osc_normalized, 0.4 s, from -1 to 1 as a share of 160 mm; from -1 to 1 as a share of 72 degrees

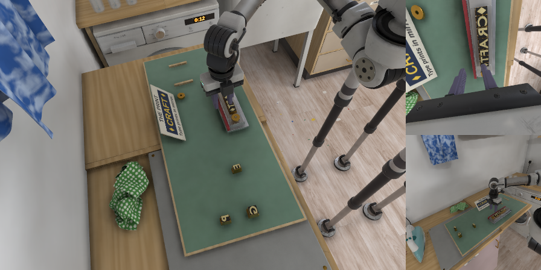R 613 -126 966, 0 0 -100, -100 -9 0, 35. Base. Camera 760 387 1624, -7 -53 -84, -96 26 -8

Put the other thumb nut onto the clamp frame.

[0.131, -0.151, -0.013, -0.001, -0.002, 0.229, 0.28, 0.000, 0.000, 0.000]
